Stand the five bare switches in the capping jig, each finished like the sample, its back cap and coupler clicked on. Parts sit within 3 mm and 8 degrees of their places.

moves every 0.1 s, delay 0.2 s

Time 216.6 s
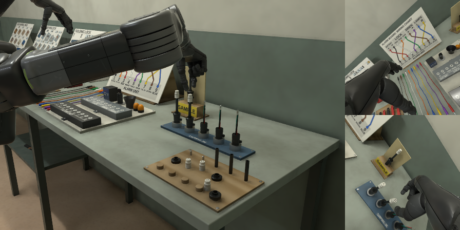C519 R513553495512599493551500586021t515522624i515572626m506543574r490540566l478540559e489511399 L382519584499600500426499432096t515512623i521394624m504394625r487393622l472396602e305523570

R492509453503493508500
R492514455503493507500
R492519456502494507500
R492520457502495507500
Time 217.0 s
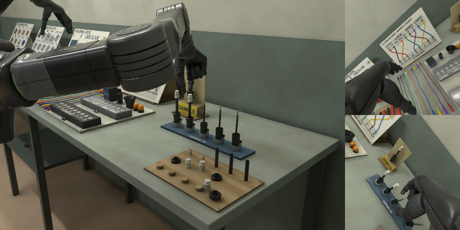C519 R510554479503600498544501590021t515522624i515572626m506543574r490540566l478540559e486517382 L382519584499600500426499432096t515512623i521394624m504394625r487393622l472396602e305522570

R491519457502495506500
R491519457503494506500
R492519459503494507500
R493521460502494507500e476519472
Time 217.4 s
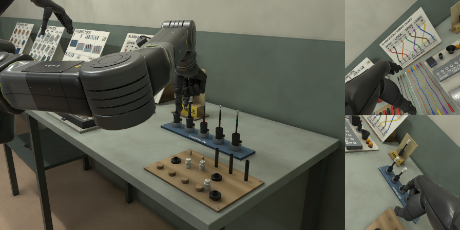C519 R506562461494600501536501593021t515522624i515572626m506543574r490540566l478540559e478526365 L382519584499600500426499432096t515512623i521394624m504394625r487393622l472396602e305522570

R492524464502495506500
R494534476501497504500
R497540491
R499541498
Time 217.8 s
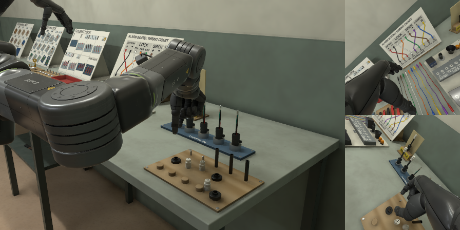C519 R503571445485599505528500596021t515522624i515572626m506543574r490540566l478540559e468534352 L382520584499600500426499432096t515512623i521394624m504394625r487393622l472396602e306523570

R499534501
R499524501
R499516501
R500507500500500500500
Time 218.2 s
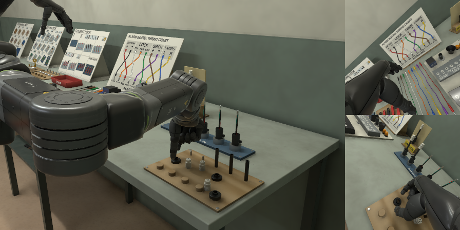C519 R502587443483599505528500596021t515522624i515572626m506543574r490540566l478540559e466535351 L382519584499600500426500432096t515512623i521394624m504394625r487393622l472396602e306523570

hold
hold
hold
R500503499
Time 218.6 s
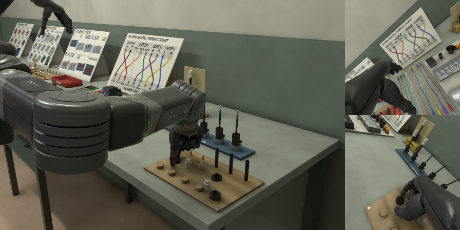C519 R502591443484599505527500596021t515522624i515572626m506543574r490540566l478540559e466535351 L382519584499600500426500432096t515512623i521394624m504394625r487393622l472396602e306523570

R501504499i499499499
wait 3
Rt499502500i500499500
Rt499504500i500497500
hold
R500504500t499504500i500497500
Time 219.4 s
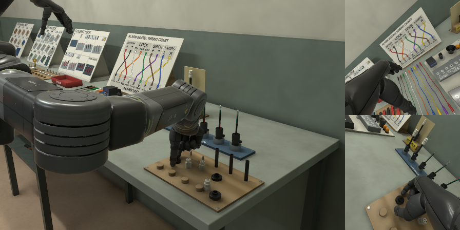C519 R502591443484599504528501596020t516522624i515571625m506544574r490540566l478540559e466535351 L382519584499600500426500432096t515512623i521394624m504394625r487393622l472396602e306523570

Rt499505500i500497501
Ri500497501
Ri500496500
Rt499507500i500494500
Ri501493500
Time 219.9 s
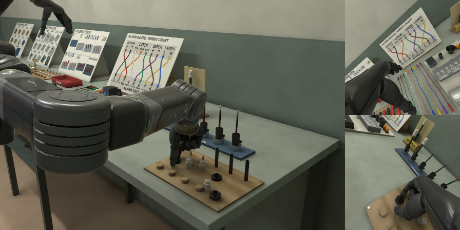C519 R502591443484599504528501596018t516523625i515568626m506544574r490540566l478540559e466535351 L382519584499600500426500432096t515512623i521394624m504394625r487393622l472396602e306523570

Ri501494500
Rt499509499i501493500
Rt499505499i500498500
Rt499509498i500495498m500500499r500500499
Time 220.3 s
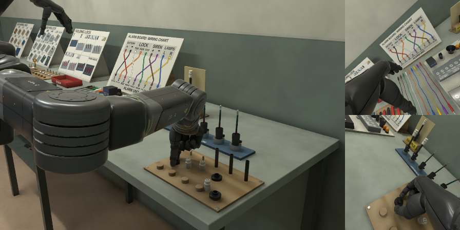C519 R502591443484599504528501596014t516524625i516561626m506544574r490540566l478540559e466535351 L382519584499600500426500432096t515512623i521394624m504394625r487393622l472396602e306523570

Rt500514496i501491496m500500497r500500497l501500498
R500504500t500517496i502489496
R500503500m500500497r500500497l501500497
R500501500m500500497r500500497
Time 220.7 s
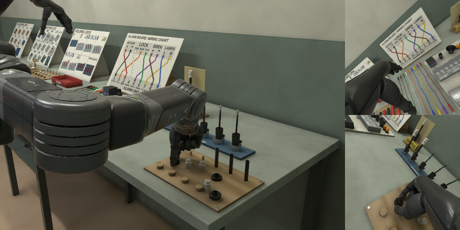C519 R502591443484599504527501596013t516523625i516558625m506544573r490540565l478540559e466535351 L382519584499600500426500432096t515512623i521394624m504394625r487393622l472396602e306523570

R500499501i501491497m500500497l501500498
R500497501m500500497r500500497l500500498
R500496500
R500495499t501510498i501493498m500500497r500501497l500500498
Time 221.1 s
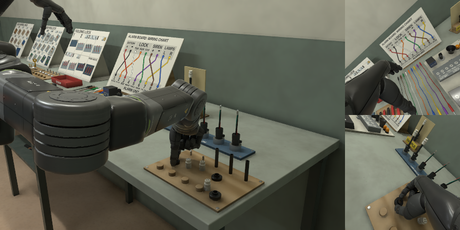C519 R502591443483599504527501596011t516525625i516559625m506544569r490540561l479540556e466535351 L382519584499600500426500432096t515512623i521394624m504394625r487393622l472396602e306523570

R500495500t500504499m500500497l500501498
R500495500t500505498i501495498
R500495500t500502499i500498499m500501498r500501499l500501499
R500496500t500501500i500499500m500501500
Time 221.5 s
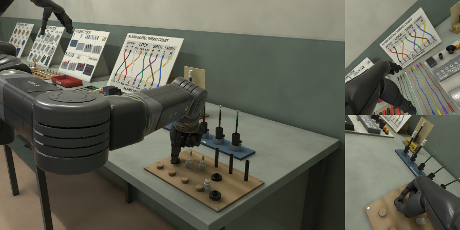C519 R502589443483599504527500596002t516533624i517555624m506544566r490541558l479540553e466535351 L382519584499600500426500432096t515512623i521394624m504394625r487393622l472396602e306523570

R500497500m500500501r500501501l500500501
Rm500499502
hold
hold
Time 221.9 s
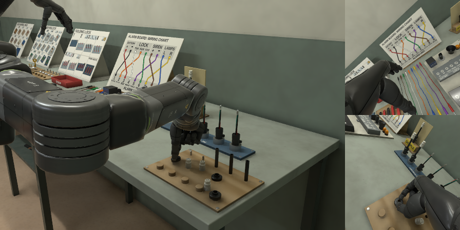C519 R502588443483599505527500596002t516533623i517555625m506545565r490541558l478541553e466535351 L382519584499600500426500432096t515512623i521394624m504394625r487393622l472396602e306523570

hold
hold
R499499501
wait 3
R500500500
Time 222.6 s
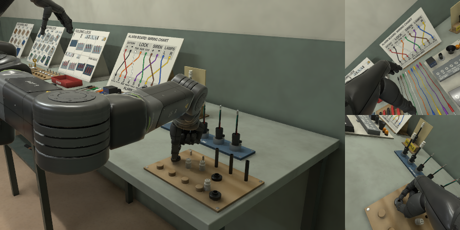C519 R502588443483599505527500596002t516533624i517555625m506544566r490542559l478541554e466535351 L382519584499600500426500432096t515512623i521394624m504394625r487393622l472396602e306523570

R500501500
R500502500
R500502500
hold
R499501500
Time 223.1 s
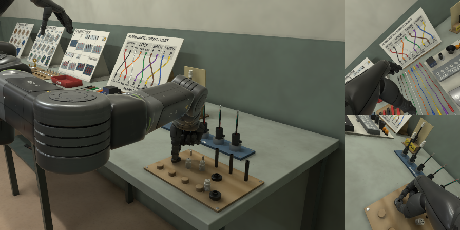C519 R503589443483599505527500596002t516533624i517555625m506544566r490542559l478541554e466535351 L382519584499600500426500432096t515512623i521394624m504394625r487393622l472396602e306523570

R499501500
hold
hold
Rm500500501r500500501
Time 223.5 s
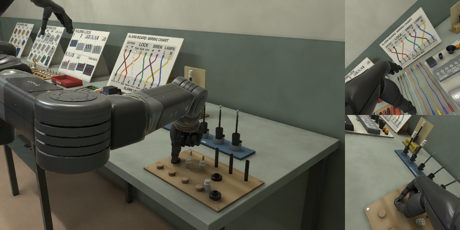C519 R502589443483599505527500596002t516533624i517555625m506544566r490542559l478541554e466535351 L382519584499600500426500432096t515512623i521394624m504394625r487393622l472396602e306523570

Rt500498500i500504500m500500502r500500502l501500501
Rt500493501i499511501m500500502r500499505l501498503
Rt499489501i498516501m500500502r500500504l500499503
Ri499514501m500500502
Rm500500502r500500502l500500502
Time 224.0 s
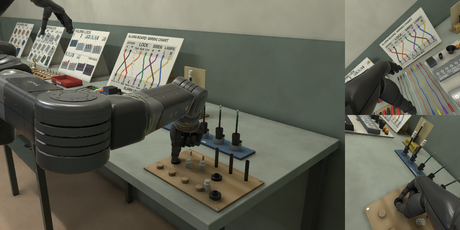C519 R502589443483599505527500596006t516531624i516559625m506544568r490541561l479540555e466535351 L382519584499600500426500432096t515512623i521394624m504394625r487393622l472396602e306523570

Ri500503500m500500502l501499502
Rm500500502l500500502
Rm500500504r500499501
Rm500500502l500500501
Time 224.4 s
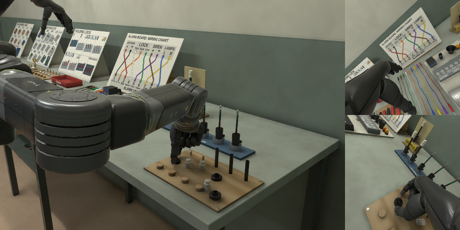C519 R502589443483599505527500596021t515522625i515572626m506544571r490541565l479539558e466535351 L382519584499600500426500432096t515512623i521394624m504394625r487393622l472396602e306523570

Rm500500502
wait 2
R499498500
R499497500
R499495500
R499494499
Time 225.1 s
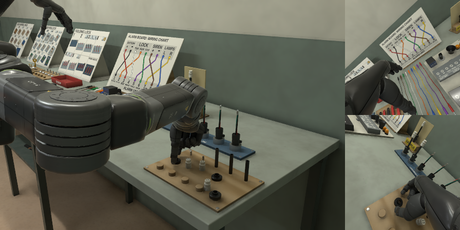C519 R502589443483599505527500596022t515522625i515573626m506544574r490540566l479539560e466535351 L382519584499600500426500432096t515512623i521394624m504394625r487393622l472396602e306523570

R499493500
R500494500
R500495500
R500496500
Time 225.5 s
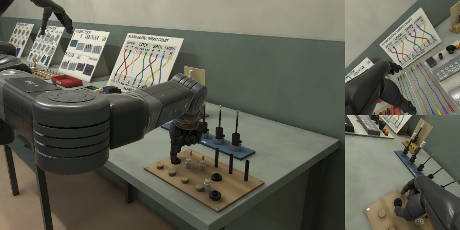C519 R502587443483599505528500596022t515522625i515573626m506544574r490540566l479539560e466535351 L382519584499600500426500432096t515512623i521394624m504394625r487393622l472396602e306523570

hold
hold
hold
Rt500499500i499501500
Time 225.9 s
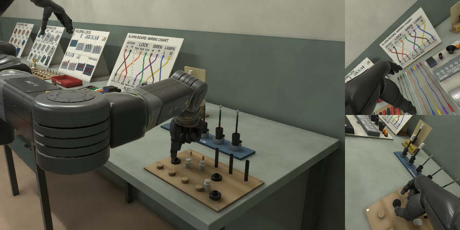C519 R502586443483599505527500596022t515522625i515573626m506544574r490540566l479539560e466535351 L382519584499600500426500432096t515512623i521394624m504394625r487393622l472396602e306523570

Rt500492501i499509501
Rt500480501i499521501
Rt500472499i500528498
Rt501475498i501523497
Rt501484497
hold
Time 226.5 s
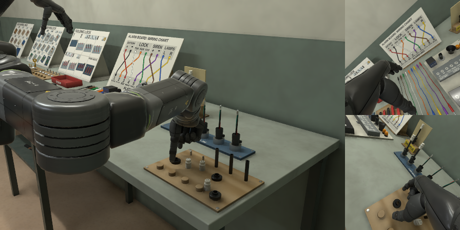C519 R502586443483599505527500596050t514503626i514593627m506544574r490540566l479539560e466535351 L382519584499600500426500432096t515512623i521394624m504394625r487393622l472396602e306523570

hold
hold
hold
hold
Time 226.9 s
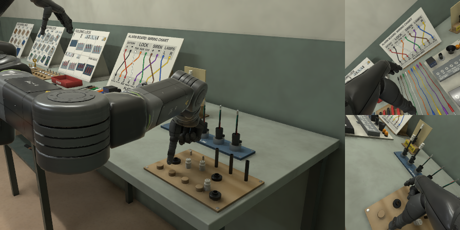C519 R502586443483599505527500596072t515487623i515606624m506544574r490540566l479539560e466535351 L382519584499600500426500432096t515512623i521394624m504394625r487393622l472396602e306523570

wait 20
R499500499t500511502i500490502
R499501499t500516502i500484502
R500501498t500515498i500484497
R500501498t500512493i500489492
R500502498t500511486i500490484
R499502499t501510485i501490486
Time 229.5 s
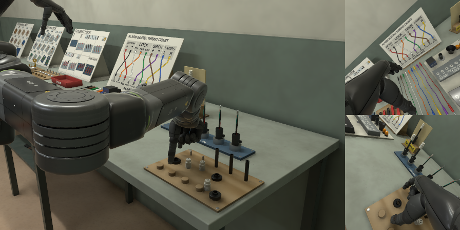C519 R502586443483599505527500596050t515502624i515590625m506544574r490540566l479539560e466535351 L382519584499600500426500432096t515512623i521394624m504394625r487393622l472396602e306523570

R500501499t501510489i501490491
R500500499t500503497i500500501
Rt499505498i500498499m500500498r500500499l500500499
R499500500t500501499i501497499m499500500r500500501l501500500
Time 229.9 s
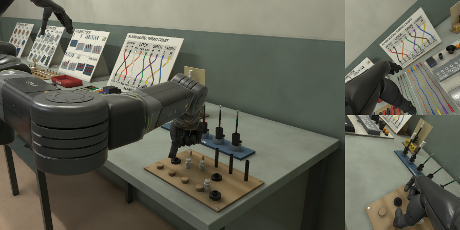C519 R502587443483599504527500596029t517516608i516576608m506544574r490540566l479539560e466535351 L382519584499600500426500432096t515512623i521394624m504394625r487393622l472396602e306523570

Rt500504499i500499498m500500501r500500501l500500501
Rt500500499i500499499m500500501l500500501
Rt500502499i500497499r500500499l500500499
Rt501500500i500498500r500500499l500500499
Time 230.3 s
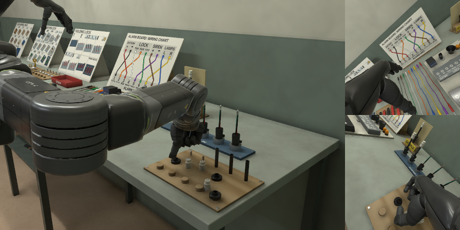C519 R502588442483599504527500596024t516520607i516574608m506544574r490540566l479539560e465535351 L382519584499600500426500432096t515512623i521394624m504394625r487393622l472396602e306523570

Rt501500500i500499500
Rt500503499i500497499m500500498r500500499l500501499
Rt499500500i500499500m500500501r500500501l500500501
Rt500500501i500501500m500500501l500500501
Rt500499501m500500501
R500499500500498499500
R499501500500496497500
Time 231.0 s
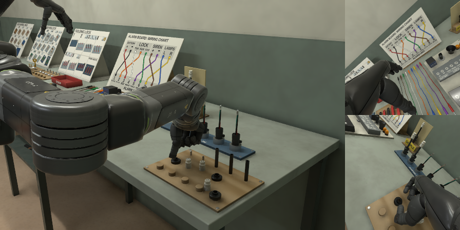C519 R502588442483599505527500596021t516521606i517571607m506544574r490540566l479539560e465535351 L382519584499600500426500432096t515512623i521394624m504394625r487393622l472396602e306523570

R499503500499493495500
R498505501499489493500
R498506501499487491500
R498506501499486491500
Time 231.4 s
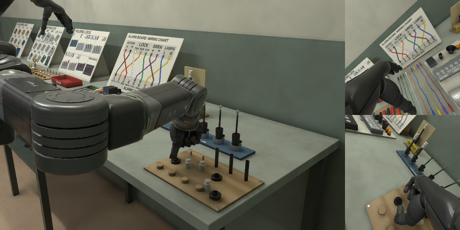C519 R502588442487599503522500597022t516521607i517572607m506544574r490540566l479539560e466535351 L382519584499600500426500432096t515512623i521394624m504394625r487393622l472396602e306523570

R498506500499489493500
R498507500499493496500
R499507500500497498500
R500507500500499499500
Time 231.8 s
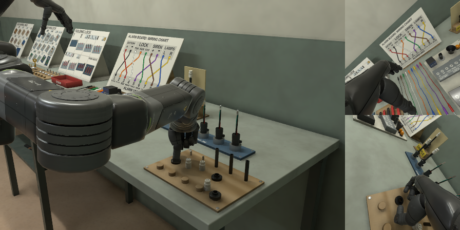C519 R502591443498600500504500600022t516521607i517572607m506544574r490540566l479539560e467535352 L382519584499600500426500432096t515512623i521394624m504394625r487393622l472396602e306523570

R500507500
R500505500
R500503499
R499502499
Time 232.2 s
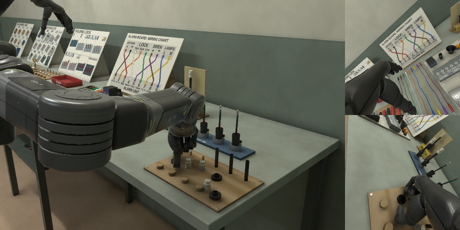C519 R502595443500600500501500600022t516521607i517572607m506544574r490540566l479539560e467535352 L382519584499600500426500432096t515512623i521394624m504394625r487393622l472396602e306523570

hold
R499501500i500500501
hold
hold
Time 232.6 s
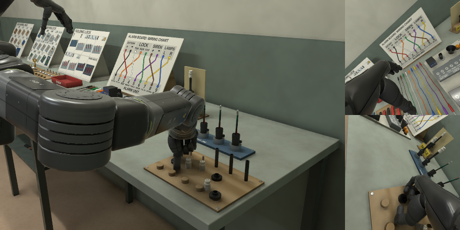C519 R502596443500600500501500600022t516521606i517572607m506544574r490540566l479539560e467535352 L382519584499600500426500432096t515512623i521394624m504394625r487393622l472396602e306523570

Rt501505500i500496501
hold
Ri501495501
Rt500502500i500495500
Ri500495500
Rt500502500i500495500
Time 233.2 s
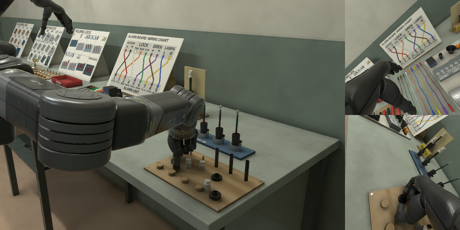C519 R502596443500600500502500600016t517526606i517568607m506544574r490540566l479539560e467535352 L382519584499600500426499432096t515512623i521394624m504394625r487393622l472396602e306523570

Rt500499500i500500501
R500500499t500501499i500499499m500500499r500500499l500500499
R500499499t500502499i500498499m500500497r500500497l501500497
R500497499
